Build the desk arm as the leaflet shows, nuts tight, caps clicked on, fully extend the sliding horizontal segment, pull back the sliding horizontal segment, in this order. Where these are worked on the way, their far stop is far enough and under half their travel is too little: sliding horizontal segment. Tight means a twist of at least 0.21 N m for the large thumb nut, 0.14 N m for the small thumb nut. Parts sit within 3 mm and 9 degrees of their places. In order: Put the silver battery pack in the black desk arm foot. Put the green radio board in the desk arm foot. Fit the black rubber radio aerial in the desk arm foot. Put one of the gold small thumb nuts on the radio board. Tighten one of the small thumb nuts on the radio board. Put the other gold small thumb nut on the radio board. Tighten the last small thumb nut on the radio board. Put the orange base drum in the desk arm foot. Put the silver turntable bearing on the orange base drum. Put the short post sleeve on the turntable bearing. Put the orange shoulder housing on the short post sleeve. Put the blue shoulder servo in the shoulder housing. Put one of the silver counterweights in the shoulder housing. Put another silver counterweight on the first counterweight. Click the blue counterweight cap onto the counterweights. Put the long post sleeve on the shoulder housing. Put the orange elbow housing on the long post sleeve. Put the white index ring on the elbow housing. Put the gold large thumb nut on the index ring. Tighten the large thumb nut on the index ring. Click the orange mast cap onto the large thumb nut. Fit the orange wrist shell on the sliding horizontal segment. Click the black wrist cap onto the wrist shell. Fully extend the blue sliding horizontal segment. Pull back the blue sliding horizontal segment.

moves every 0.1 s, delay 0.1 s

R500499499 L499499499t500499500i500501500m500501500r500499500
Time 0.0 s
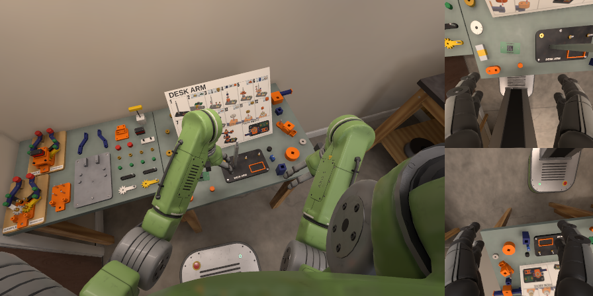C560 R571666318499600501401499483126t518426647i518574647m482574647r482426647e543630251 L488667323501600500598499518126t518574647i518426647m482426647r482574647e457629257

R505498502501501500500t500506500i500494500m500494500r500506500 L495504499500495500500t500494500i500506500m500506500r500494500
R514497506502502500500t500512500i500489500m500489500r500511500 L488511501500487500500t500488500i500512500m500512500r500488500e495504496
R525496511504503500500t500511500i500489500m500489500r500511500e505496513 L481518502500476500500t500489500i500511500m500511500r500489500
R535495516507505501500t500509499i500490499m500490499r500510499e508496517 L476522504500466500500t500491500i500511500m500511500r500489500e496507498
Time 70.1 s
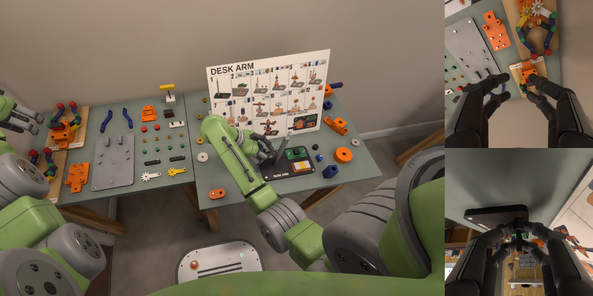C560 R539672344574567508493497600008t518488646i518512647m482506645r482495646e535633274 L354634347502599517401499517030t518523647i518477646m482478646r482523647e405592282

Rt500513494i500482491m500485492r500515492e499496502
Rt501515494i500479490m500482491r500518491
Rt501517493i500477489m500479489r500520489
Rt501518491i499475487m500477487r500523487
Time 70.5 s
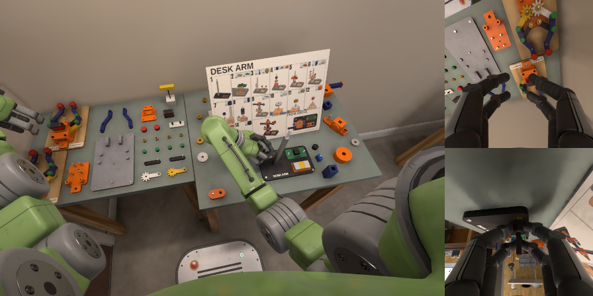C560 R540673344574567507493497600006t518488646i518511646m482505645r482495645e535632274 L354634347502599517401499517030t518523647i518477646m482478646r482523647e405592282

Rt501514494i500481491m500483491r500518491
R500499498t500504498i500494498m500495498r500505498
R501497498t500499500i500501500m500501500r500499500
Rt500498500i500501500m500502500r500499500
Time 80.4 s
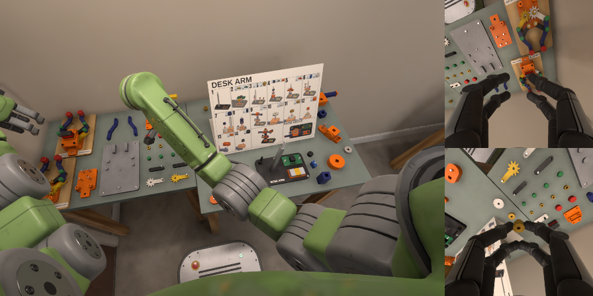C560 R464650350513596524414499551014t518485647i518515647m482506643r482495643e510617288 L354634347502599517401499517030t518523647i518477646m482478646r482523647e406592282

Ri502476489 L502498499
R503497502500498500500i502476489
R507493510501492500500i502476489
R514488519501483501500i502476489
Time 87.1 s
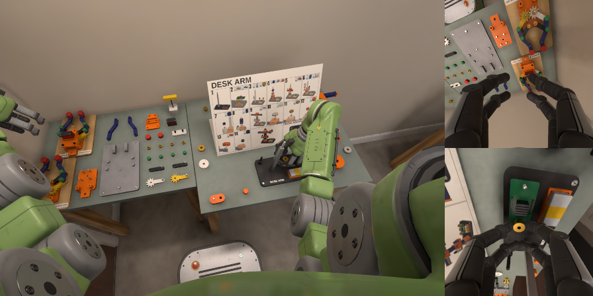C560 R557686344473595489532498405014t518485647i518516647m482506643r482495643e552625276 L354634347502599517401499517030t518523647i518477646m482478646r482523647e405592282

R500499502501520500500t500513495i503479491m500492496r500508496
R500499503500533500500t500511496i503480492m500493497r500507497
R500499504500536500500i503481492m500494497r500506497
R501499503500530500500t500510496i504482493m500494498r500506498
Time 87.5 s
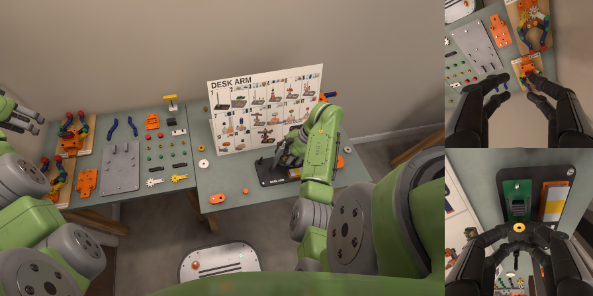C560 R557685345470595498501498400015t518485647i518516647m482506643r482494643e551628271 L354634347502599517401499517030t518523647i518477646m482478646r482523647e405592282

R501499502501517500500i504483493m500495498r500505498
Rt500509496i504483493m500496498r500504498
Rt500509497i504484494m500497499r500504499
Rt500508497i504484494r500503499
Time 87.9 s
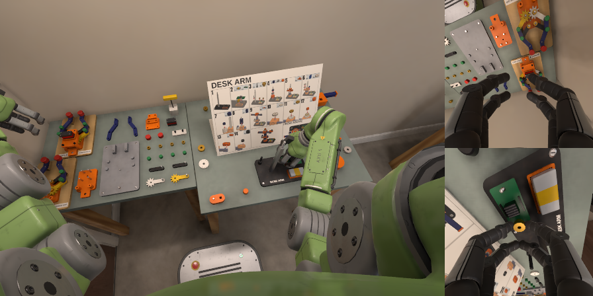C560 R557685346471595505480499402017t518485647i518517648m482507644r482494644e550630269 L354634347502599517401499517030t518523647i518477646m482478646r482523647e405592282

Rt500505498i502489496m500498499r500502499
Rt500501499i501497499m500499499r500501499
Rt500499500i500501500m500501500r500499500
Rt500499500i500501500m500501500r500499500
Rt500498500i500501500m500502500r500498500
R500500499t500497500i500501500m500503500r500497500
Rt500496500i500503499m500507501r500492501
Rm500508502r500491502
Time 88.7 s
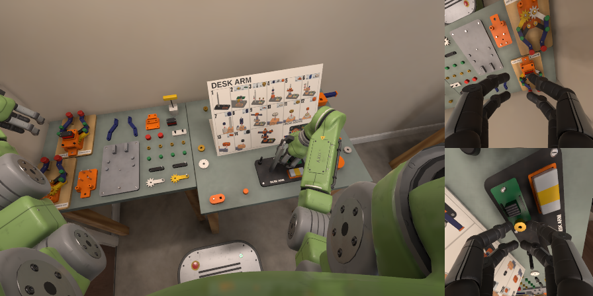C560 R557685346471595505480499402023t518481647i518521648m482511644r482489644e550630269 L354634347502599517401499517030t518523647i518477646m482478646r482523647e405592282

Ri500501499m500508502r500492502
Ri500499500r500494502
R501498499m500504501
R501493498499500499500
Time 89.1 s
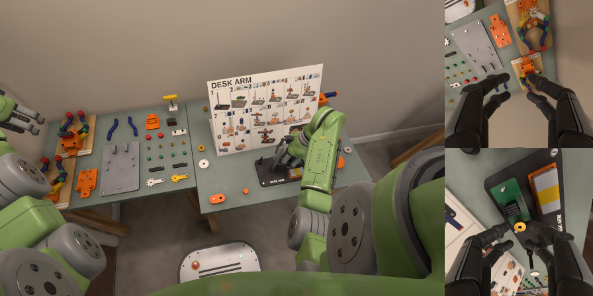C560 R557685346471595505480499402025t518480647i518521647m482519646r482481647e550630269 L354634347502599517401499517030t518523647i518477646m482478646r482523647e405592282

R500488498499500498500
R499486498
R500487499
hold
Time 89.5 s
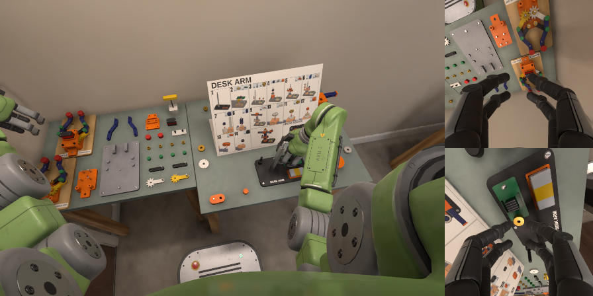C560 R557680345473596504480499402025t518480647i518521647m482520646r482480647e550628269 L354634347502599517401499517030t518523647i518477646m482478646r482523647e405592282

hold
hold
hold
R502500497500477500500t500504500i500495500m500497501r500504500
R503500494500455500500t500506500i500494500m500496501r500505500
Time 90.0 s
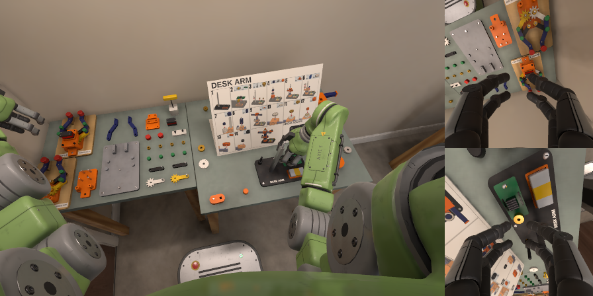C560 R557680345472596503482498402025t518480647i518521647m482520646r482480647e550627270 L354634347502599517401499517030t518523647i518477646m482478646r482523647e405592282

R503500493500444500500i500494500m500495500r500505500
R503500493500443500500t500506500i500494500m500494500r500505500
R504500494500443500500t500504499i500494498m500494498r500505498
R505500494500447500500t500511495i500484493m500483493r500516493
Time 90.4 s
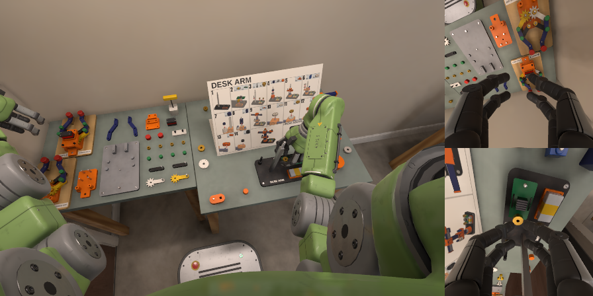C560 R558680342478596483557498418010t518488647i518513647m482514647r482487647e551620278 L354634347502599517401499517030t518523647i518477646m482478646r482523647e405592282

R504499496500465500500t500502499i500496499m500497499r500503499
R502500498t500506498i500492497m500492497r500508497
R500508499501501500500t500497502i500505503m500504503r500496503
R500515500501509500500i500505502m500504502
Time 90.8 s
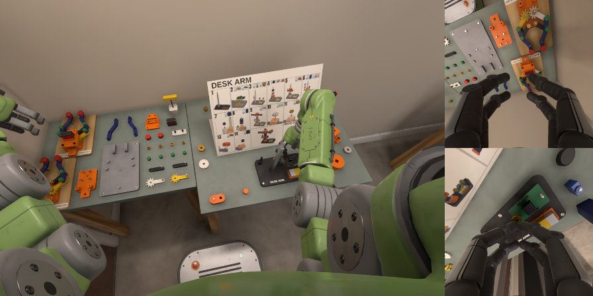C560 R559681341487596476585498447000t518493645i518506644m482507644r482494644e551618279 L354634347502599517401499517030t518523647i518477646m482478646r482523647e405592282

R499512501500526500500r500496502
R498508502500543500500t501497502
R498507504499553501500t501496502i500504502
R499507505499555501500t501495502
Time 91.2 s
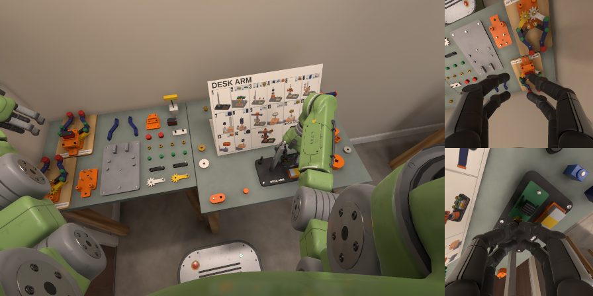C560 R558683343479597485555499416000t517493645i518509645m482511646r482489646e552623277 L354634347502598517401499517030t518523647i518477646m482478646r482523647e406592283

R500507505499555501500t502494503i500504503
R500506503499551501500t502493503i500504503
R500499501499531501500t500499500i500505504
R499493498500506502500t499502499i500507504
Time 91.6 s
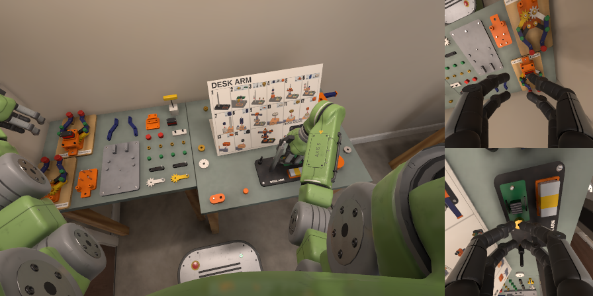C560 R557683346474596502486499401004t519487648i518507644m482511646r482489647e550629270 L354634347502599517401499517030t518523647i518477646m482478646r482523647e405592282

R499492496500477501500i500508504
R501495494500457501500i500502501
R502498494500448500500i500498499
R503499494500446500500
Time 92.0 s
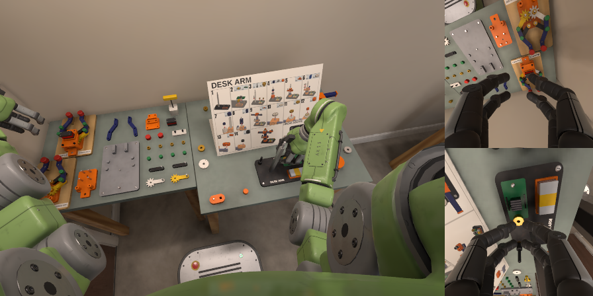C560 R557681343474596492523498403009t518489647i518514648m482511646r482489647e551624274 L354634347502599517401499517030t518523647i518477646m482478646r482523647e405592282

R503499494500445500500
R504500495500449500500i500499499
R503507497500470501500e499489508 Le500501501
R501514499500496500500
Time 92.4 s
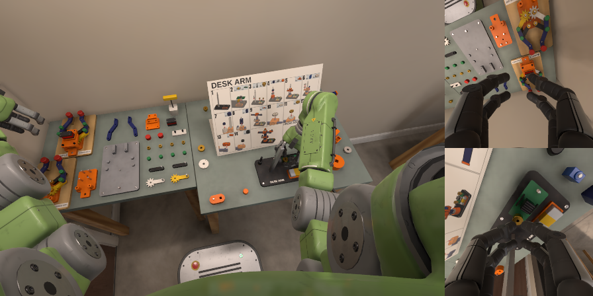C560 R558681341486596477582498442007t518489647i518511647m482511646r482489647e551618279 L354634347501599517401499517030t518523647i518477646m482478646r482523647e405592282

R499512500500523500500
R498507501500543500500i500499500
R498507503500553501500t501499501
R499507504499555501500
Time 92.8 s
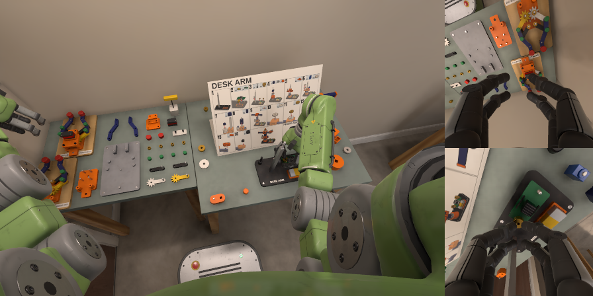C560 R558684343478596484555499417006t517490646i518512646m482511646r482489647e552623277 L354635347502598517401499517030t518523647i518477646m482478646r482523647e406593283

R501507504499556501500t502499501i500498501
R502506504499552501500t502498501
R502498502499531501500
R501492499500506501500
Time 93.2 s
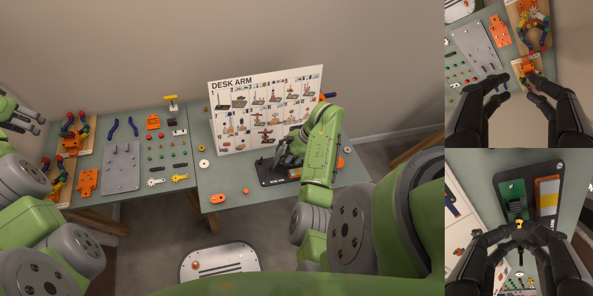C560 R557683346473596502487499401006t518490646i518512647m482511646r482489647e551629270 L354635347502599517401499517030t518523647i518477646m482478646r482523647e406593283

R501491497500478501500t501498501
R502495495500457500500t499500500
R502498494500447500500
R502499493500446500500i500501499
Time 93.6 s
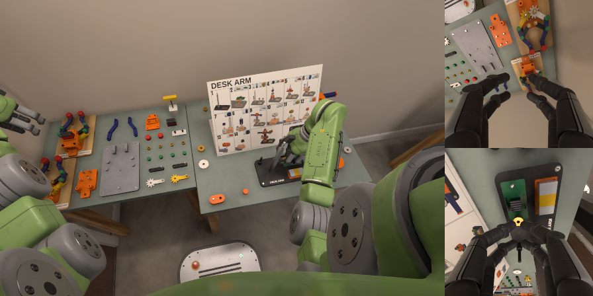C560 R557681343474596492523498403006t519488647i518510647m482511646r482489647e551624274 L354635347501599517401499517030t518523647i518477646m482478646r482523647e405593282

R503499494500446500500i500501500
R504501494500450500500
R503508496500469500500
R501514499500495500500
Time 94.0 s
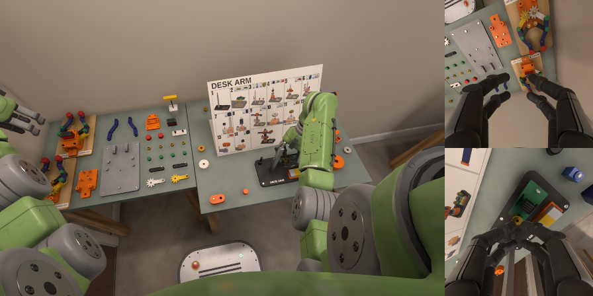C560 R559682341486596477581498442007t518489647i518511647m482511646r482489647e551618279 L354635347502599517401499517030t518523647i518477646m482478646r482523647e405593282

R499511501500523500500
R499507502500543500500
R499507504500553501500t502499501i500499500e501517486
R499507505500556501500i500498500e499515483
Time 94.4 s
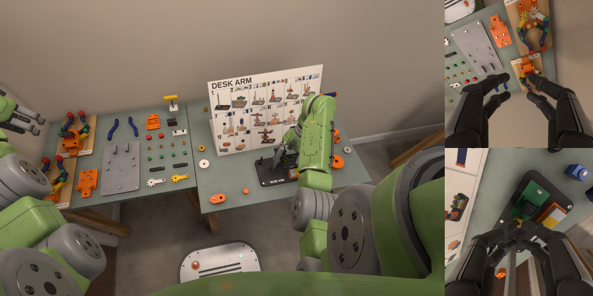C560 R558684343479596484556499417006t517490646i518512647m482511646r482489647e552623277 L354635347502598517401499517030t518523647i518477646m482478646r482523647e406593283

R500506505499556501500t502498501
R501505504499551501500i500497499
R502498503499531501500
R502491500499506501500t502497502i500496499
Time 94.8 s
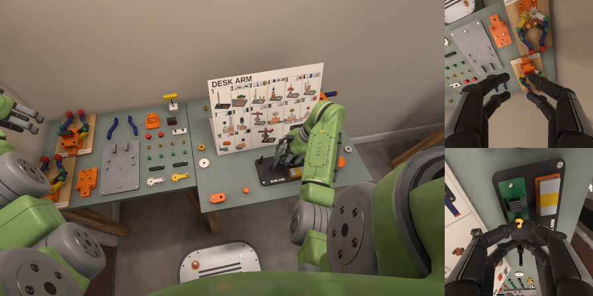C560 R557682346473596502487499401006t518490646i518513647m482511646r482489647e550627270 L354633347502599517401499517030t518523647i518477646m482478646r482523647e406592283

R502490498500478500500
R502493495500458500500t499500500i500499500
R502498493500448500500t499501499i500501500
R503500493500446501500
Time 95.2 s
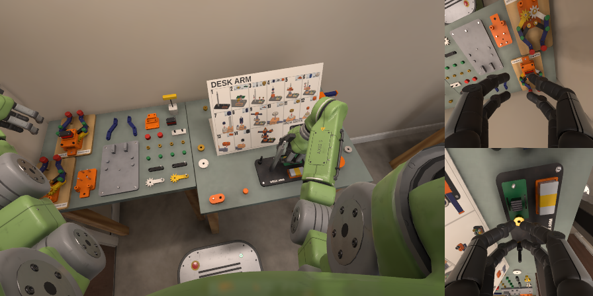C560 R557679344474596492523498403005t519488647i518509646m482511646r482489647e551621274 L354633347501599517401499517030t518523647i518477646m482478646r482523647e405592282

R503500494500445500500
R504501495500449500500
R502507497500470500500
R501514499500495500500
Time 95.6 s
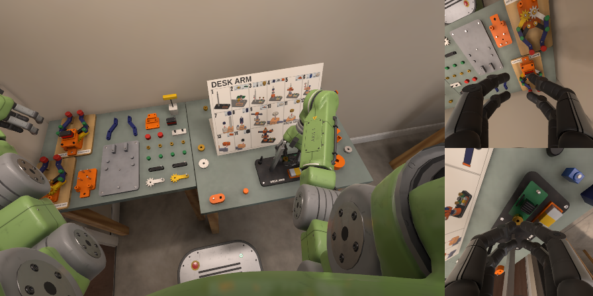C560 R559680341486596477582498442006t519489647i518511646m482511646r482489647e551616279 L354633347502599517401499517030t518523647i518477646m482478646r482523647e405592282

R499511501500523500500
R498506502500543500500
R498506503500553501500i500499501
R499506504500555501500
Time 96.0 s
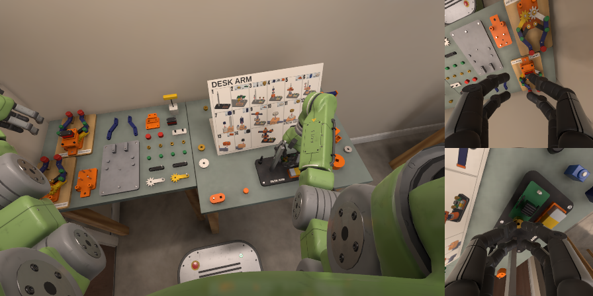C560 R558682343479596484556498417006t518490646i518512646m482511646r482489647e552622277 L354633347502599517401499517030t518523647i518477646m482478646r482523647e405592283

R500506504500556501500
R501505504499552501500t501498501
R501498502499531501500
R501491500500506501500i500499501
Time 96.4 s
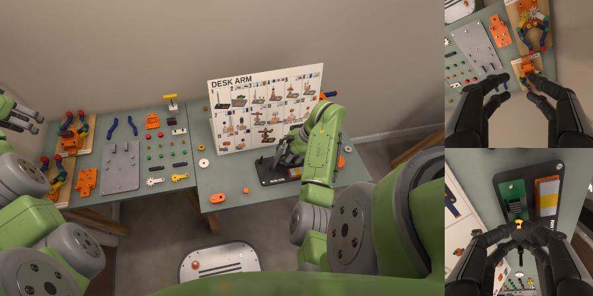C560 R557682346473596502487498401006t518490646i518511646m482511646r482489647e550627270 L354633347502599517401499517030t518523647i518477646m482478646r482523647e405592283

R501491498500478501500t500499501
R501495494500458500500
R502498493500448500500t500501500
R503498493500446501500
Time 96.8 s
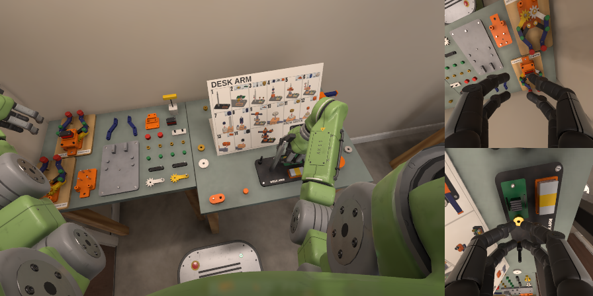C560 R557680343474596492523498403006t519488647i518511647m482511646r482489647e551622274 L354633347501599517401499517030t518523647i518477646m482478646r482523647e405592282

R504499494500445501500
R504499495500448500500
R503499497500467500500e499486508
R502499498500487500500
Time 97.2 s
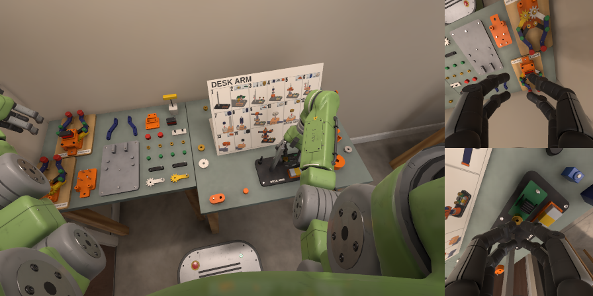C560 R559679341486596476582498443006t519489647i518510647m482511646r482489647e551616279 L354633347502599517401499517030t518523647i518477646m482478646r482523647e405592282

hold
hold
hold
hold
